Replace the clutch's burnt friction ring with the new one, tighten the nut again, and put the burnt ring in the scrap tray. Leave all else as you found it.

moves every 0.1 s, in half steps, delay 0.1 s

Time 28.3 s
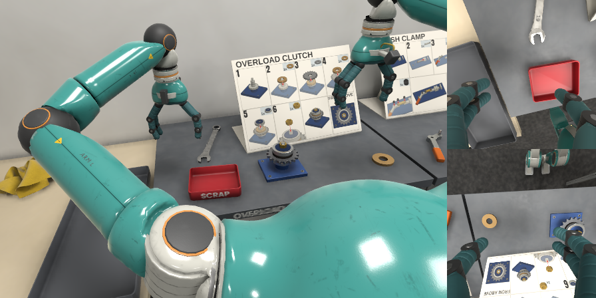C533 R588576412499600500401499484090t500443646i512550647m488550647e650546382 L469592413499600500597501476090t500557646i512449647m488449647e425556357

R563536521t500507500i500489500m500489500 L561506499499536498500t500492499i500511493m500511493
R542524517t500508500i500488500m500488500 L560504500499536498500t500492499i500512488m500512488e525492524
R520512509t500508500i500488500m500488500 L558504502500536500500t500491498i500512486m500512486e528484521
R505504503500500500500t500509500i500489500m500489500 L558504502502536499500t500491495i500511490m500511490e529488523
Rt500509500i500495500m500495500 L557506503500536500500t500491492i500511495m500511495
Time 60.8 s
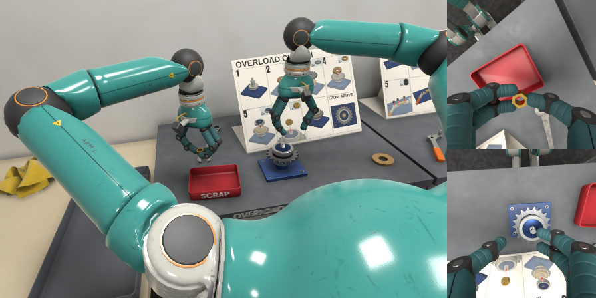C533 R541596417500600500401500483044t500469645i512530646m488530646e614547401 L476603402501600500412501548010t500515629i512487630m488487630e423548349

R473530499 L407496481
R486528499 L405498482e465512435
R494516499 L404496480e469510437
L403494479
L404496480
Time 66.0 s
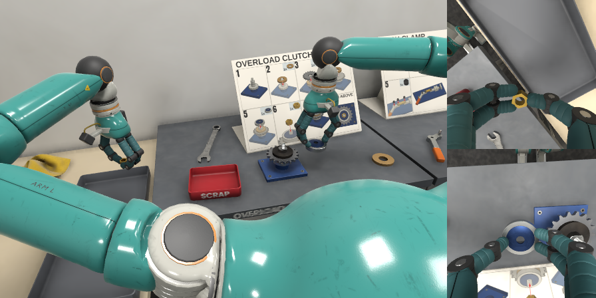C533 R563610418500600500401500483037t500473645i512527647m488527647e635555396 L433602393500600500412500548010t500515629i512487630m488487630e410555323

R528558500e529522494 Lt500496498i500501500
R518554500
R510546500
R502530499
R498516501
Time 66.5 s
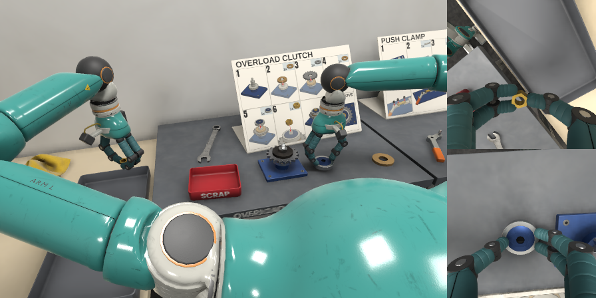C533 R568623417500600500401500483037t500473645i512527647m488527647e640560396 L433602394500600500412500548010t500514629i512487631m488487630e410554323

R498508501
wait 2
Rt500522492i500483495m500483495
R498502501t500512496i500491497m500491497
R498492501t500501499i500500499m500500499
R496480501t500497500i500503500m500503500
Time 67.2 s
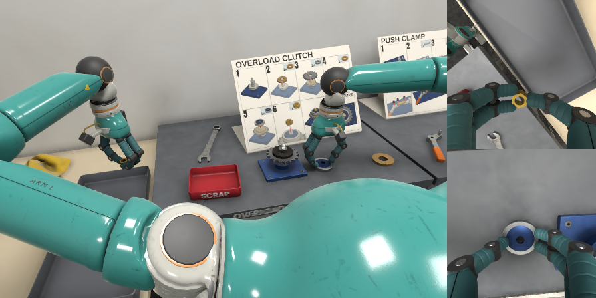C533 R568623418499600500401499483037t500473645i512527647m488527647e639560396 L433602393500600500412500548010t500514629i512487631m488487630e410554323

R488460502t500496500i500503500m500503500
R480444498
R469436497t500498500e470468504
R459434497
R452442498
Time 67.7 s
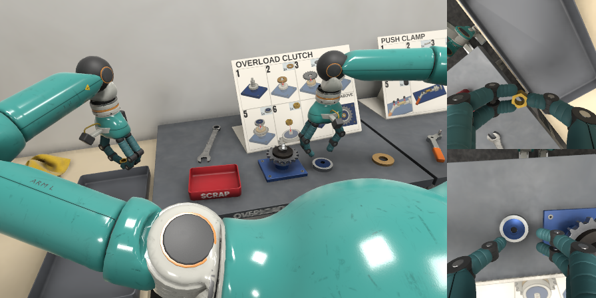C533 R562610418499600500401499483043t500469645i512529646m488529646e633554397 L433602394500600500412500548010t500514629i512487631m488487630e410554323

R450452499
R449466501
R446478500
R439488498
R438498499e441490510
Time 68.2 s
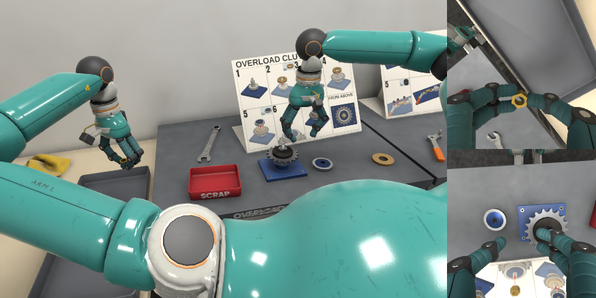C533 R548600417500600500401500484044t500469645i512529646m488530646e618550401 L433602394500600500412500548010t500514629i512487631m488487630e410554323

R450508499
R467514498
R484512500
hold
hold
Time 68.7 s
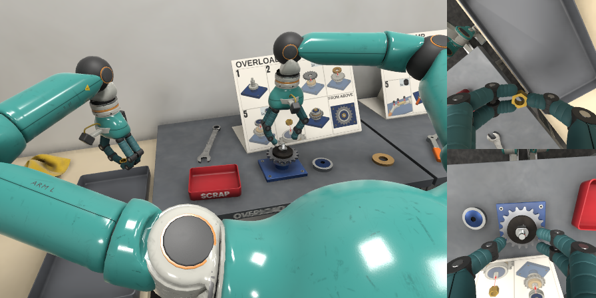C533 R538602417500600500401500484044t500469645i512529646m488530646e611550402 L433602394500600500412500548010t500514629i512487631m488487630e410555323

hold
R497514497
R496528495
R499534496
R502534499
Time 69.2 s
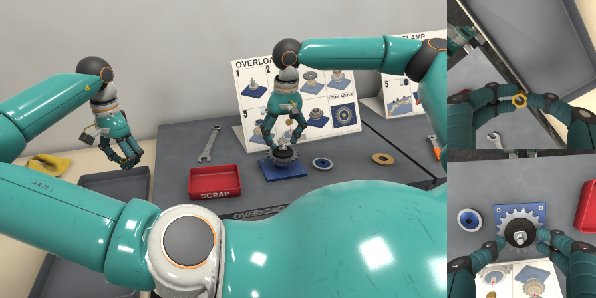C533 R537607416500600500401500483044t500469645i512529646m488530646e611552403 L433602394500600500412500548010t500514629i512487631m488487630e410555323

R500524500
R500514500
R500506500
hold
Rt500500501
Lt500497498i500502499m500503499
Rt500503500i500496500m500496500
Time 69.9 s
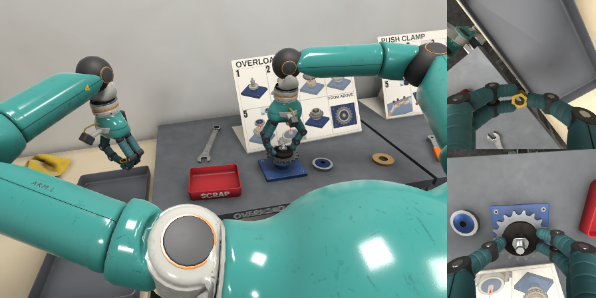C533 R538610416500600500401500483043t500469645i512529646m488530646e611554404 L433602394500600500412500548010t500514629i512487631m488487630e410555323

Rt500505500i500495500m500495500
hold
Rt500505500i500495500m500495500
Rt500501500i500495500m500495500
Ri500499500m500499500
Rt500510497i500493498m500493498
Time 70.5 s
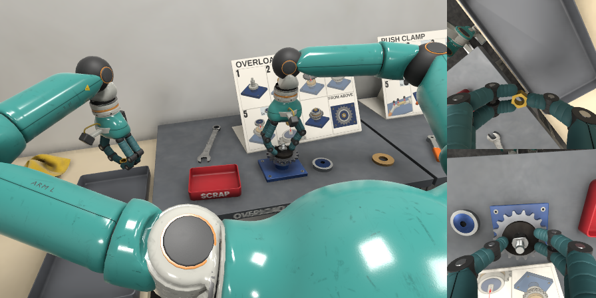C533 R537610416499600500401499483037t500472646i512526647m488526647e611554404 L433602393500600500412500548010t500514629i512487631m488487631e410555323

Rt500519494i500487496m500487496
Rt500526491i500481494m500481494
hold
R501498502
R501490502
R500482500
R500480500
R500478500
R501474502
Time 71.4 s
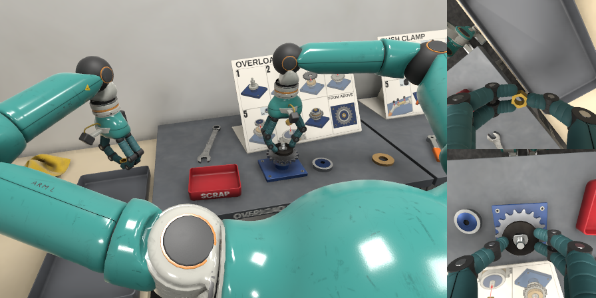C533 R538607417500600500401500483037t500472646i512526647m488526647e611552403 L433602394500600500412500548010t500514629i512487631m488487631e410555323

R500468500e499480493
R500466500e496478493
R500476500
hold
hold
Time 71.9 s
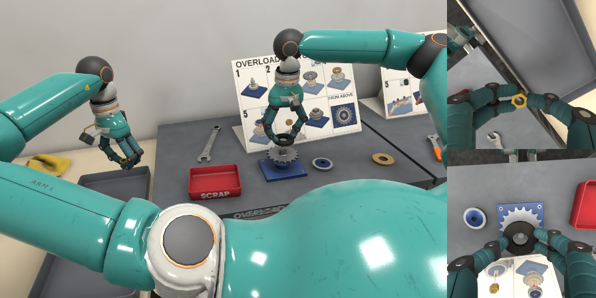C533 R538599417500600500401500484037t500472646i512526647m488526647e611549402 L433602393500600500412500548010t500514629i512487631m488487631e410554323

hold
R487492497
R474486493
R456492487
R439504482500502500500
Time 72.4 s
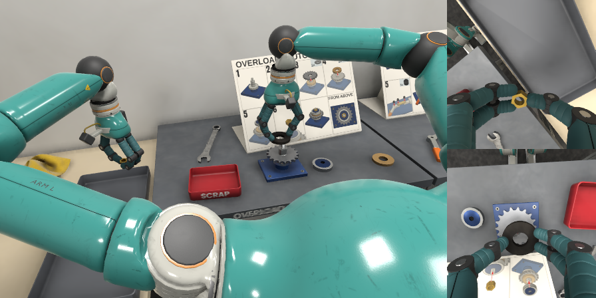C533 R532598415500600500401500483037t500472646i512526647m488526647e606548402 L433602394500600500412500548010t500514629i512487631m488487631e410554323

R423514478500504500500
R414522474500504500500e421502498
R413528473501504502500e420502493
R413528470501506502500e419508489
R415528469500506500500e419514486 Li500503498
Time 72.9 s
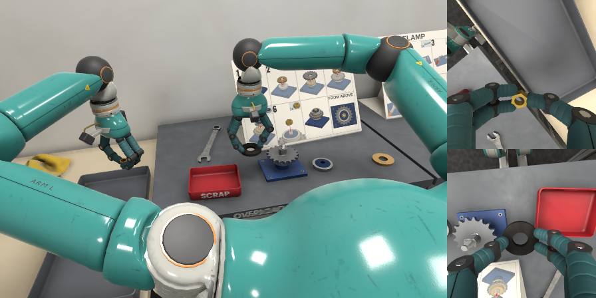C533 R510604408500600500401500488037t500472646i512526647m488526647e584549401 L433602394500600500412500548010t500514629i512487631m488487631e410554323

R416528470500504500500e418516482
R424530474501504502500e428516481
R437534477e439520482
R457528486e459516487
R475526492
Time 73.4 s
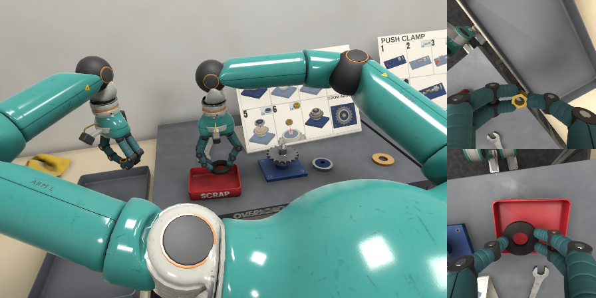C533 R491612402500600500400500490037t500472646i512526647m488526647e566554397 L433602393500600500412500548010t500514629i512487630m488487631e410554323

R487512497
Lm500504498
hold
Lt500496499i500503499m500505498
R500504500 Lt500496498
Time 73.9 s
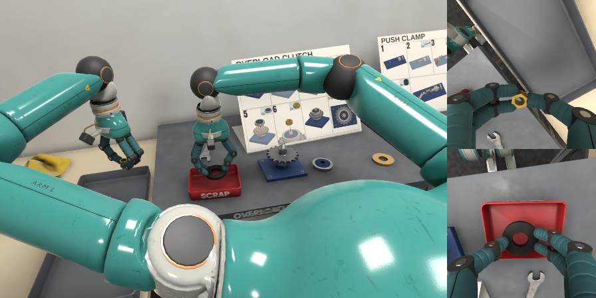C533 R490614401500600500400500490037t500472646i512526647m488526647e564555396 L433602394500600500412500548010t500514629i512487630m488487630e410554323

R498518501
R498532501
R500538500 Lt500497498m500504498
R500534500
R500526500 Li500502499
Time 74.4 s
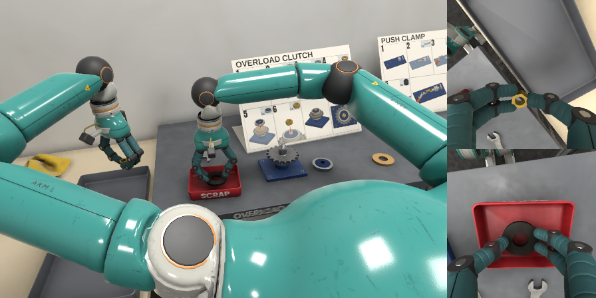C533 R489621402500600500400500491037t500472646i512526647m488526647e564559398 L433602394500600500412500548010t500515629i512487630m488487630e410554323

R500516500 Lt500497499m500503498
R501508502
R501502502500502500500
hold
R500500500
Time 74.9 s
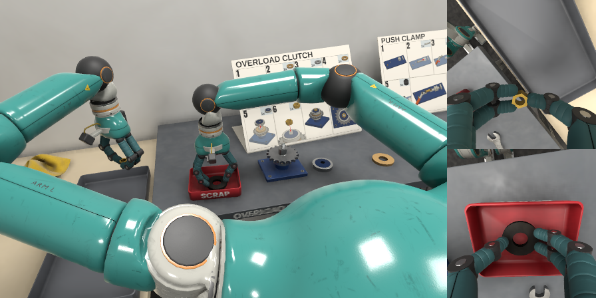C533 R490623402500600500400500491037t500472646i512526647m488526647e564561398 L433602394500600500412500548010t500515629i512487630m488487630e410554323

Rt500525491i500481494m500481494
Rt500519494i500486496m500486496
R500498500t500507498i500496498m500496498
R499490498t500498500i500503500m500502500
R499480498t500497500i500504500m500503500
R502470499t500496500i500504500m500503500e501478494
R507462502t500498500
R525460505i500501500m500501500
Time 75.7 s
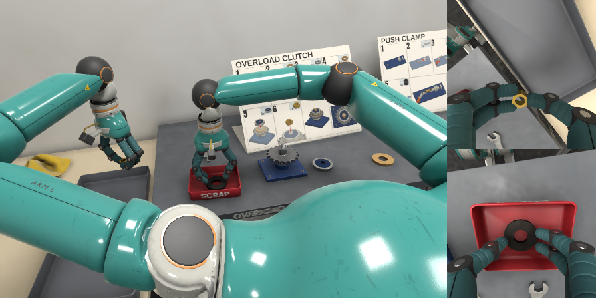C533 R490618402499600500400500491043t500469646i512529647m488529647e565557397 L433602394500600500412500548010t500515629i512487630m488487630e410554323

R545464507
R570462513
R588462516e589472520
R596462517500498500500e595472515
R597462514e594478511
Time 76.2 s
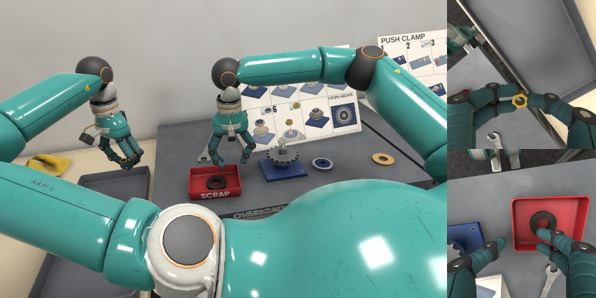C533 R507608405499600501400499491043t500469646i512530647m488530647e585550402 L433602394500600500412500548010t500515629i512487630m488487630e410554323

R597468511499498498500e593486507
R597472511499498498500e592488499
R593480512499498498500e587494496
R585482513499498498500e579494492
R583490513499498498500
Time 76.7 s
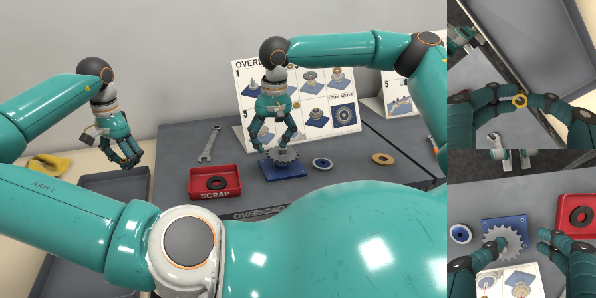C533 R533600408499600501401499489043t500469646i512530647m488530647e610547401 L433602394500600500412500548010t500515629i512487630m488487630e410554323

R585500513499498498500
R591508513
R597514514499498498500e589514476
R598520516500496500500e588514469
R599524517e587518465
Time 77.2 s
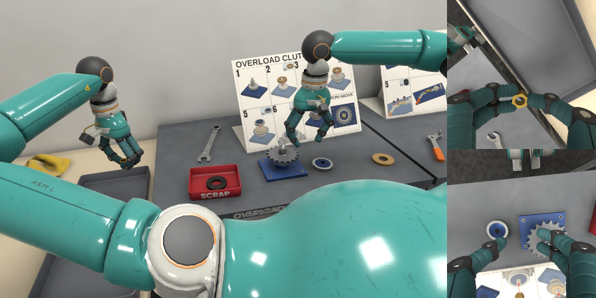C533 R558601412499600500401499487043t500469646i512530647m488530647e634550396 L433602394500600500412500548010t500515629i512487630m488487630e410554323

R601526516499498498500e581520460
R601524516
R601524516499498498500 Lt500496498m500503499
R602522517
R603526519502498499500
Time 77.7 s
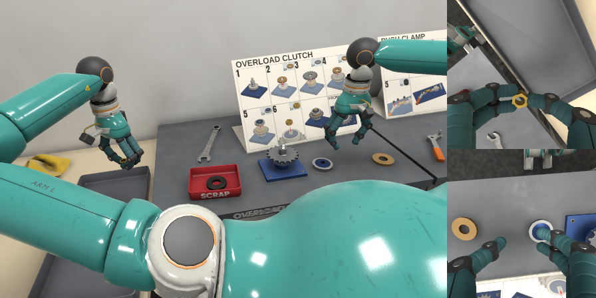C533 R586608416499600500401499485043t500469646i512530647m488530647e655556383 L433602394500600500412500548010t500515629i512487630m488487630e410555323

R600526521502498499500
R590526519
R579526515
R557526510
R536526507
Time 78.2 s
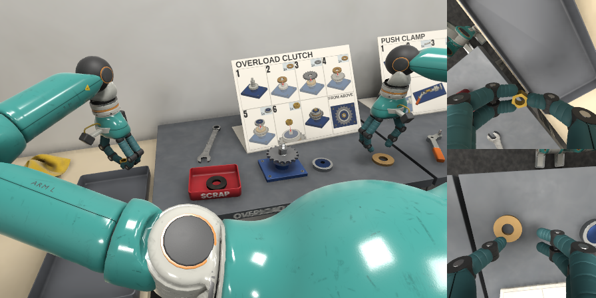C533 R610615421499600500401499484043t500469646i512530647m488530647e667560370 L433602394500600500412500548010t500515629i512487630m488487630e410555323

R515516503
hold
hold
R499512498
R497524500
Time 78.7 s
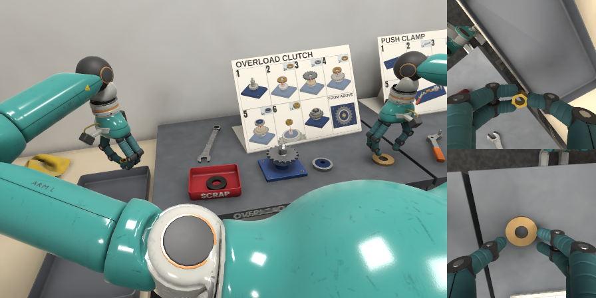C533 R613618421500600500401500484043t500469646i512530647m488530647e667561369 L433602394500600500412500548010t500515629i512487630m488487630e410555323

R498526501
R498522501e498496501
R499516498
R500510497
R502506499
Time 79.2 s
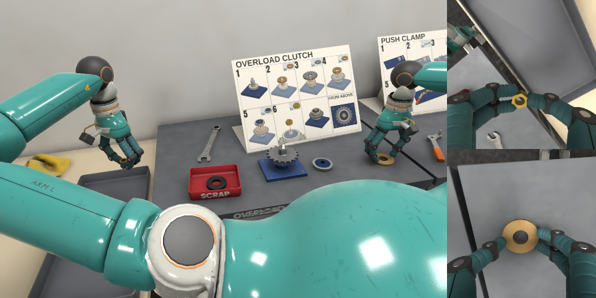C533 R613624421500600500401500484043t500469646i512530647m488530647e667561369 L433602394500600500412500548010t500515629i512487630m488487630e410554323

hold
hold
Rt500505500i500495500m500495500
hold
Ri500495500m500495500
Rt500505500i500494500m500495500
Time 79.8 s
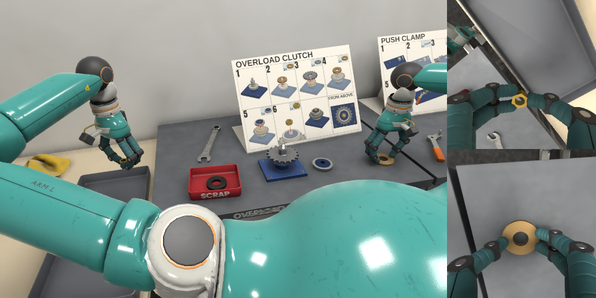C533 R613624421500600500401500484037t500472646i512526647m488527647e667561369 L433602393500600500412500548010t500515629i512487630m488487630e410554323

Rt500501500m500499500
Ri500498499m500498499
Rt500510497i500492498m500492498
Rt500520493i500485495m500485495
Rt500526490i500480494m500480494
R501498502
R501486502
R501472502i500480493
R501462502
R500466500
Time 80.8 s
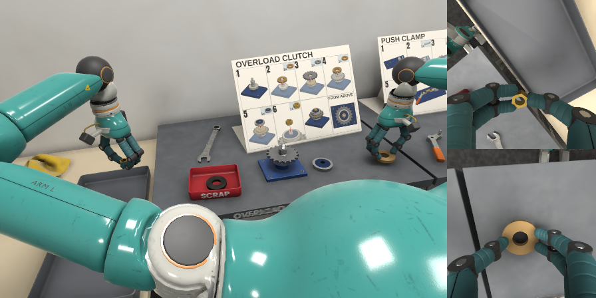C533 R613619421500600500401500484037t500473646i512526647m488527647e667560369 L433602394500600500412500548010t500515629i512487630m488487630e410554323

hold
hold
hold
R484490500
R465478498
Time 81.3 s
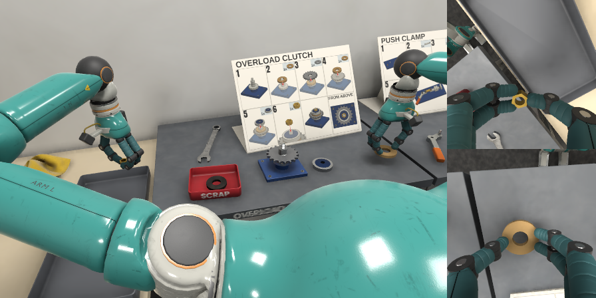C533 R612616421500600500401500484037t500473646i512526647m488527647e667559370 L433602394500600500412500548010t500515629i512487630m488487630e410554323

R438472497 Li500501500
R414472496
R400470494
R394468494e436480560
R393472492e430478557
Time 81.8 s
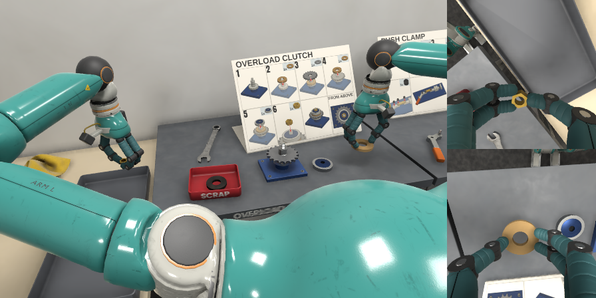C533 R589608420500600500401500484037t500473646i512526647m488527647e654556384 L433602394500600500412500548010t500514629i512487631m488487631e410554323

R394476491e425480554
R397474494e421482549
R398472495e419482543
R398472495e414482540
R398474495e410482532
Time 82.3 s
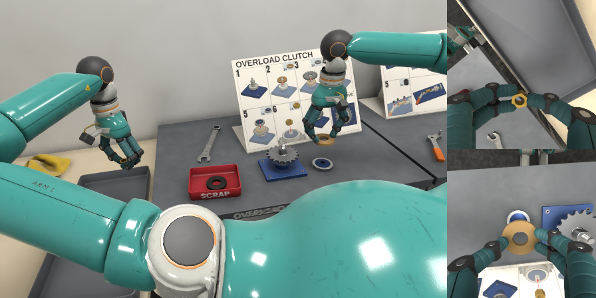C533 R560601418500600500401500484037t500473646i512526647m488527647e631551397 L433602394500600500412500548010t500514629i512487631m488487631e410554323

R402484494e412486525
R410494491e418492520
R427502493e436496513
R449516495e456504510
R475526497e481512508
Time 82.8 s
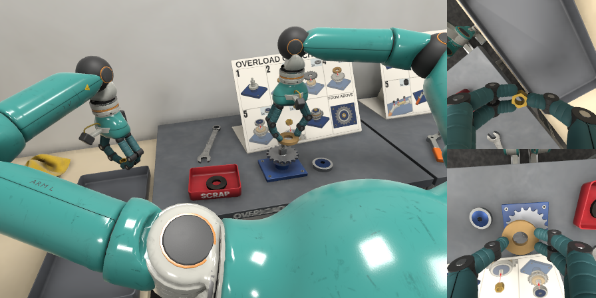C533 R538600416500600500401500484037t500473646i512526647m488527647e611549402 L433602393500600500412500548010t500514629i512487631m488487631e410554323

R492528499e497512505
R502520499
R502508499
R500500500
hold
hold
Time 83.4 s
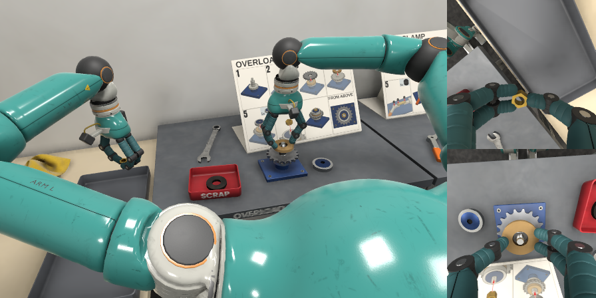C533 R537604416500600500401500484037t500473646i512526647m488527647e611551403 L433602394500600500412500548010t500514629i512487631m488487631e410554323

R501502502
R501504502
R501504502
R500504500
R500508500
R500512500
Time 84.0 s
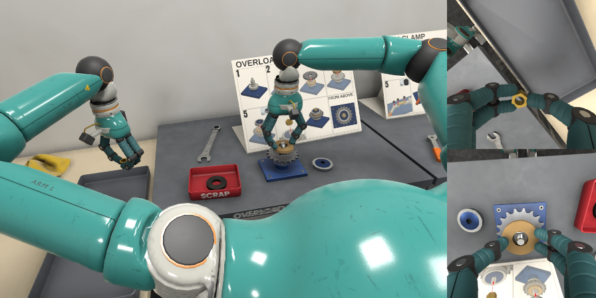C533 R538606417500600500401500484037t500473646i512526647m488527647e611552403 L433602394500600500412500548010t500514629i512487631m488487631e410554323

R500514500
R500516500
R497516500
R497514500
R500508500
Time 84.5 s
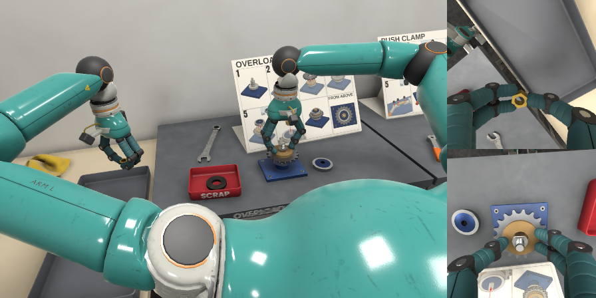C533 R537610417500600500401500484037t500472646i512526647m488526647e611554404 L433602394500600500412500548010t500514629i512487631m488487631e410554323

hold
R500502500
hold
Ri500481494
Rt500519494i500486496m500486496
R500498500t500507497i500496498m500495498
R500492500t500498500i500503500m500502500
R502482499t500497500i500504500m500503500
R502466499t500496500i500504500m500503500
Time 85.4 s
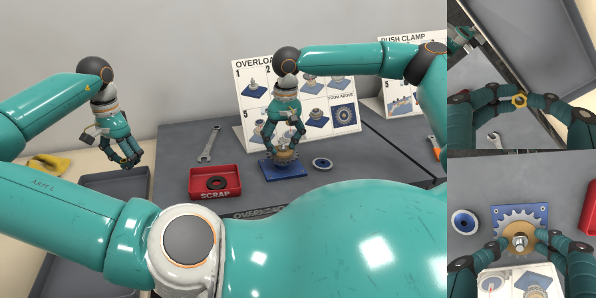C533 R537608417500600500401500484039t500472645i512528647m488527647e611553404 L433602394500600500412500548010t500514629i512487631m488487631e410554323

R504458499t500497500i500502500
R513462500t500499500
R524470501e521482488
R538484500e534488488
R550494501e545498489
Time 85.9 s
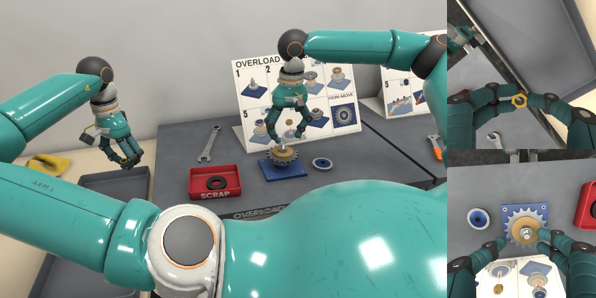C533 R543600416500600500401500484044t500469645i512530647m488530647e616549401 L433602394500600500412500548010t500514629i512487631m488487631e410555323

R555504504e554504490
R559518503
R559530503
R558544504
R555554504
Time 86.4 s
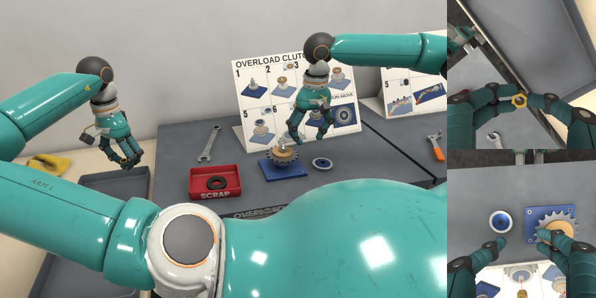C533 R558605417499600500401500484044t500469645i512530647m488530647e631553398 L433602394500600500412500548010t500514629i512487631m488487631e410554323

R552562504
R541556503
R525540503
R511520501
Lt500497498i500503498
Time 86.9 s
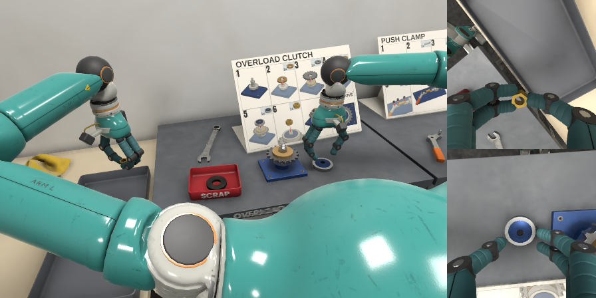C533 R568618418500600500401500484044t500469645i512530647m488530647e639559396 L433602394500600500412500548010t500514629i512487631m488487631e410554323

hold
R500500500
R500502500
R500512500e497498500
R498522501 Li500502499m500504498
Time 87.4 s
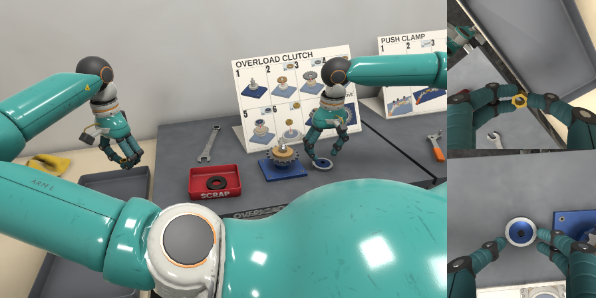C533 R568619418500600500401500484044t500469645i512530647m488530647e639559396 L433602394500600500412500548010t500514629i512487630m488487631e410554323

R499520498
R499516498
R502514499
R502510499
hold
